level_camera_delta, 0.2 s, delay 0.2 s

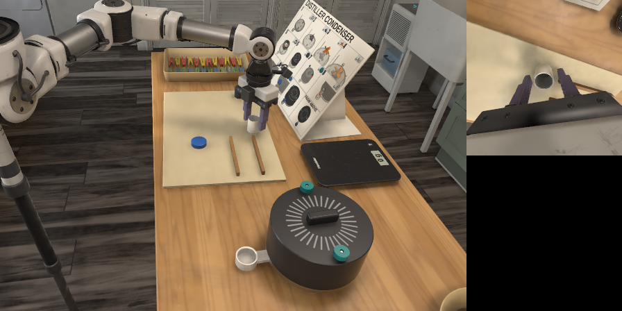R 90 589 881, 0 100 -1, 63 0 -77, 52. Base. Camera 632, 3 63 77, 100 -5 0

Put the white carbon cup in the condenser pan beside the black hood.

R500500500500500500460
